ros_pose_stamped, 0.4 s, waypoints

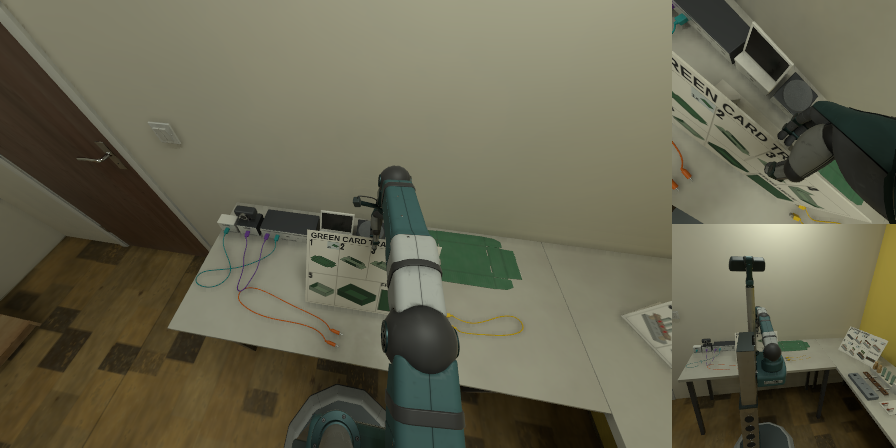R -19 642 250, 1 -60 -80, -1 80 -60, 39, tips 15 20 125, 21 74 125, 4 74 126. Base. Head 100 54. Camera -73 245 877, -10 58 -81, 98 17 0
pose: {position: {x: -0.0192, y: 0.6424, z: 0.2505}, orientation: {x: -0.008, y: 0.948, z: -0.317, w: 0.003}}
gripper: {position: 0.0395}
thumb: {thumb_x: 0.0149, thumb_y: 0.0197, thumb_z: 0.1247}
index: {index_x: 0.0210, index_y: 0.0743, index_z: 0.1255}
middle: {middle_x: 0.0043, middle_y: 0.0741, middle_z: 0.1255}
base: {forward: 0.0000, left: 0.0000, turn_left: 0.000}
head: {pan: 1.745, tilt: 0.944}

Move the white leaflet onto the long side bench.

gripper: {position: 0.0233}
thumb: {thumb_x: 0.0149, thumb_y: 0.0270, thumb_z: 0.1247}
index: {index_x: 0.0210, index_y: 0.0644, index_z: 0.1256}
middle: {middle_x: 0.0044, middle_y: 0.0643, middle_z: 0.1257}
base: {forward: 0.0001, left: 0.0000, turn_left: 0.000}
